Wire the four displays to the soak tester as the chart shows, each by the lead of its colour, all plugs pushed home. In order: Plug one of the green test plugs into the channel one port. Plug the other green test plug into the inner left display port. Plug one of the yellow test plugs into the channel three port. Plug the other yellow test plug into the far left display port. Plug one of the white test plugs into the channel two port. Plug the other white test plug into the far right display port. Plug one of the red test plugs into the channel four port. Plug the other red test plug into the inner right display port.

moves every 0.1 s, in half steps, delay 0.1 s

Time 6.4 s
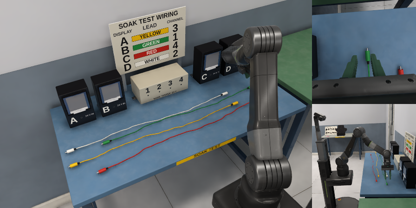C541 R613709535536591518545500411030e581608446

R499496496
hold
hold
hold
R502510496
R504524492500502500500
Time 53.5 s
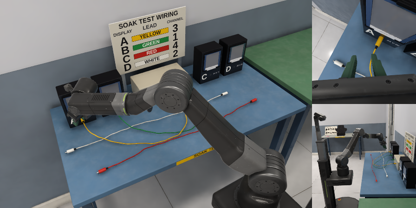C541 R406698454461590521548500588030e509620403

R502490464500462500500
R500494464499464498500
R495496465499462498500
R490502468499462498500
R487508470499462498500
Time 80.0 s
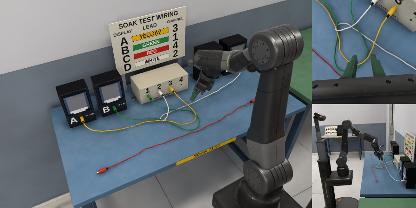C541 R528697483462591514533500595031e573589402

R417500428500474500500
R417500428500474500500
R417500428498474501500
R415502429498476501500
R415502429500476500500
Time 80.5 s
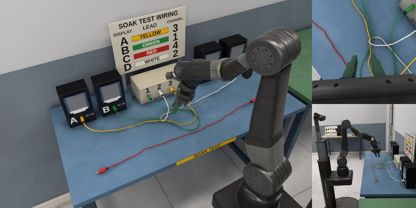C541 R504697463460592503508500600031e568589397

R415502429500474500500
R417504431498474501500
R417506431498476501500
R417506431498476501500
R415506429498474501500
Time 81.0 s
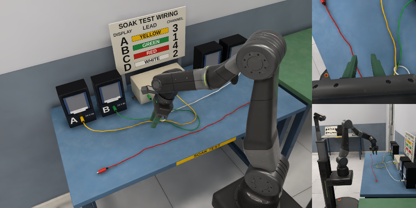C541 R481699444461592494485500599031e559591396

R417506431499474503500
R417510431499474503500
R417512431500476500500
R417512431500476500500
R419514432498478501500
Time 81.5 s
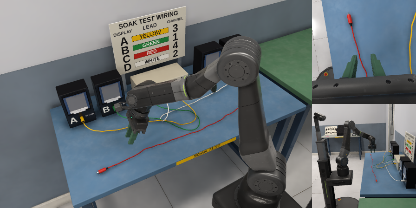C541 R458702424464592485461500592031e544595395

R426518437498482501500
R432522443498488501500
R444520453
R460518467
R476512480
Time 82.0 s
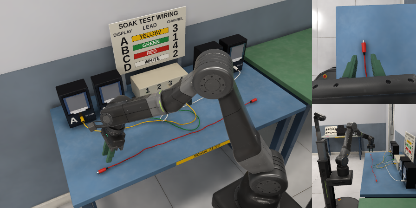C541 R439707408466592480450501587031e530602392

hold
hold
R503498501
hold
hold
hold
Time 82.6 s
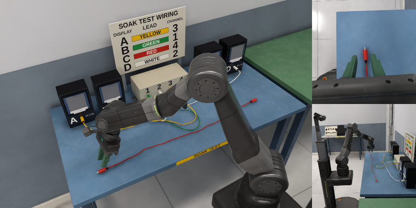C541 R437709407465592480451501587031e529602391

R504498502
hold
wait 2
R499510498
R496526498501500502500
R493542497501502502500
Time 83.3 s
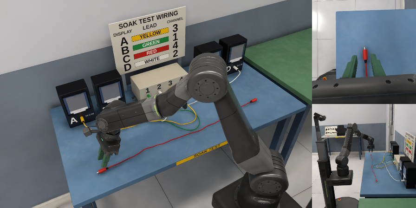C541 R436710407465592480451500587031e528603392

R493548497
R497540499
R500526500
R501512502
R503504501
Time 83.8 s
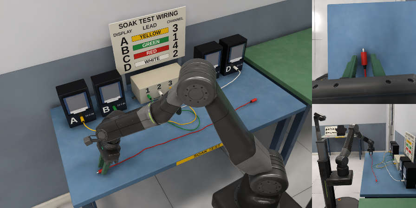C541 R435721407465592480451500587031e522607392

R502502499
R502500499
hold
R503498501500500500470
hold
hold
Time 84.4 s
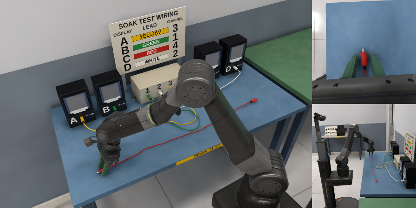C541 R435721407465592481451500587031e522607392

hold
hold
hold
R502496499
R502484499
R503470501
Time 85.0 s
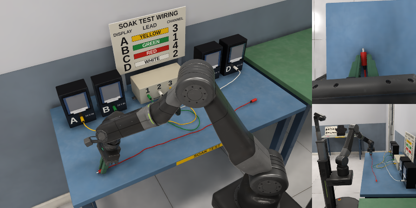C541 R435720407465592480451500587013e523607392

R503456501
R502448499
R502464499
hold
hold
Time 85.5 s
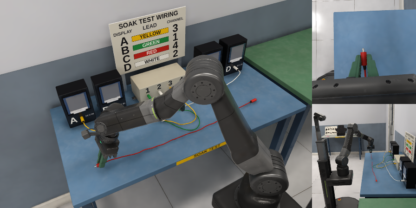C541 R435711407465592481451500587013e527604391

hold
R516488513500504500500
R529478529500506500500
R544470543500514500500
R553466553500524500500
R562466562500530500500
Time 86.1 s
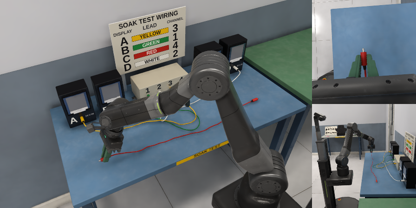C541 R442707414463591483459500591013e536599393

R567470570502536499500
R570474574502538499500
R570478574500538500500
R571482575500538500500
R572486574502536499500
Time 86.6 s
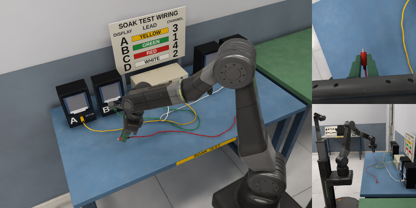C541 R460700434460591497493500600013e550593395

R572488574502536499500
R572490574500538500500
R574494576500538500500
R574498576502538499500
R574500576502538499500
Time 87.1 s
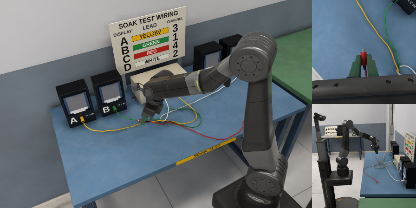C541 R480697455461591511528500596013e560591397

R575502575500538500500
R574504576500538500500
R574508576501538497500
R574512573501538497500
R574512573502538499500
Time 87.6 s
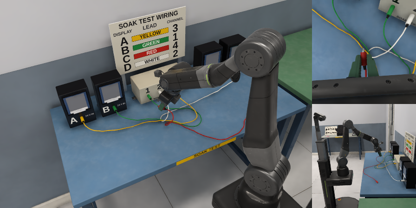C541 R500699476468592524561501580013e563591402

R572514574502538499500
R572518574502538499500
R569522576502536499500
R566524579502536499500
R559528583500528500500
